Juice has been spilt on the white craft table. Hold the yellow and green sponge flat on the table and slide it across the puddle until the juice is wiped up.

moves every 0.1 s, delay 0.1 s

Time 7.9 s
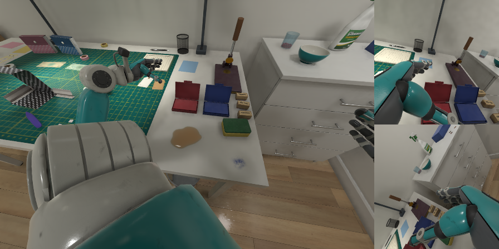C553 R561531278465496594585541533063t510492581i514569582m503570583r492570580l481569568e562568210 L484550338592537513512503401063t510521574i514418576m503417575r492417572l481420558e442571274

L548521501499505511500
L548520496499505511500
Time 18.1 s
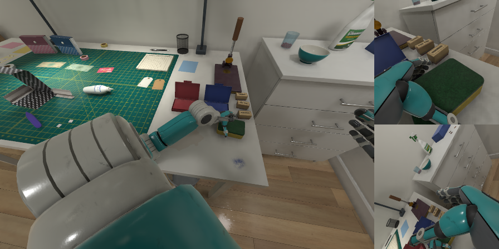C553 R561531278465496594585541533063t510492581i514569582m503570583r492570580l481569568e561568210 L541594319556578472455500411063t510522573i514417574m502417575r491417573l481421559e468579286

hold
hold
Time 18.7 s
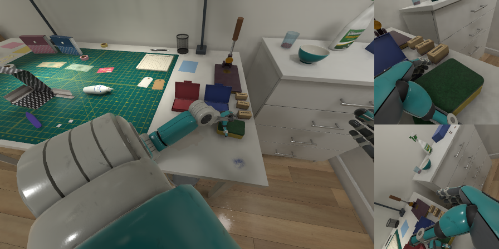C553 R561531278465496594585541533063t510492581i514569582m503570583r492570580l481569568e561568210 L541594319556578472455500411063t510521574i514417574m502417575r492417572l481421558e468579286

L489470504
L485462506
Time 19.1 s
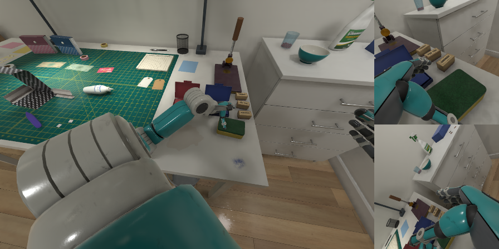C553 R561531278465496594585541533063t510492581i514569582m503570583r492570580l481569568e561568210 L537582322556578472455500410063t510521574i514417574m502417575r492417572l481421558e465576290

L483464506
L489476504
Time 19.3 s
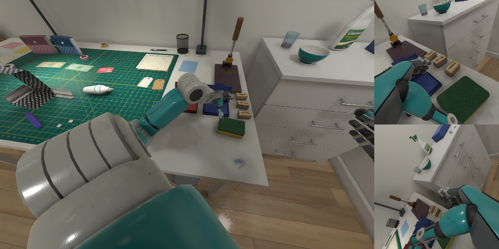C553 R561531278465496594585541533063t510492581i514569582m503570583r492570580l481569568e561568209 L533573324556578472455500410063t510521574i514417574m502417575r492417572l481421558e464572294

L495489501
hold
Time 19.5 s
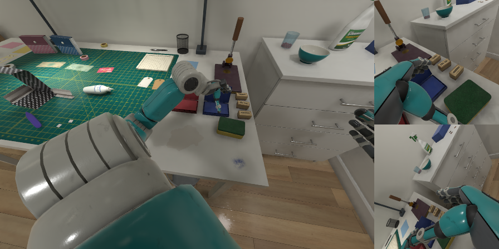C553 R561531278465496594585541533063t510492581i514569582m503570583r492570580l481569568e562568209 L530567325556578472455500411063t510521574i514417574m502417575r492417572l481421558e463570297

hold
hold
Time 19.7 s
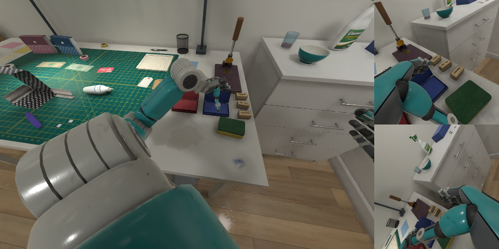C553 R561531278465496594585541533063t510492581i514569582m503570583r492570580l481569568e561568209 L530567325556578472455500410063t510521574i514417574m502417575r492417572l481421558e463570297

hold
hold
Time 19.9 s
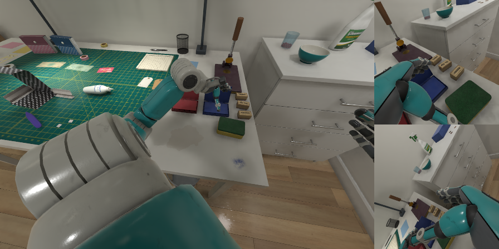C553 R561531278465496594585541533063t510492581i514569582m503570583r492570580l481569568e561568209 L530567325556578472455500411063t510521574i514417574m502417575r492417572l481421558e463570297

hold
hold
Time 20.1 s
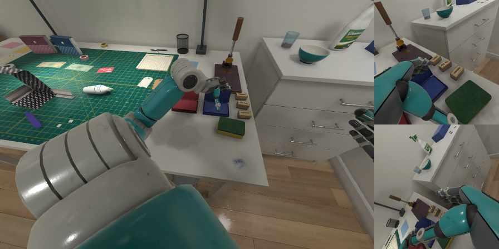C553 R561531278465496594585541533063t510492581i514569582m503570583r492570580l481569568e561568209 L530567325556578472455500410063t510521574i514417574m502417575r492417572l481421558e463570297

hold
hold
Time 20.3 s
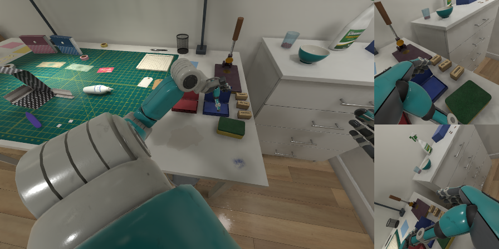C553 R561531278465496594585541533063t510492581i514569582m503570583r492570580l481569568e561568209 L530567325556578472455500410063t510521574i514417574m502417575r492417572l481421558e463570297

hold
hold
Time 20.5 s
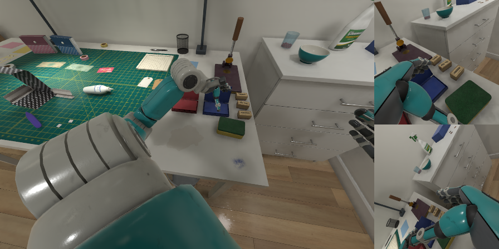C553 R561531278465496594585541533063t510492581i514569582m503570583r492570580l481569568e561568209 L530567325556578472455500410063t510521574i514417574m502417575r492417572l481421558e463570297

hold
hold
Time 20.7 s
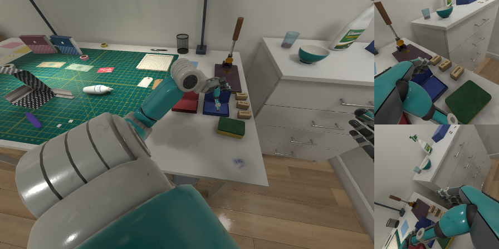C553 R561531278465496594585541533063t510492581i514569582m503570583r492570580l481569568e561568209 L530567325556578472455500410063t510521574i514417574m502417575r492417572l481421558e463570297

hold
hold
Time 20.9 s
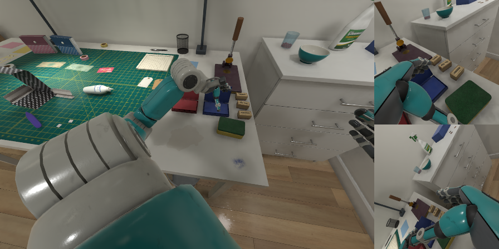C553 R561531278465496594585541533063t510492581i514569582m503570583r492570580l481569568e561568209 L530567325556578472455500410063t510521574i514417574m502417575r492417572l481421558e463570297

done
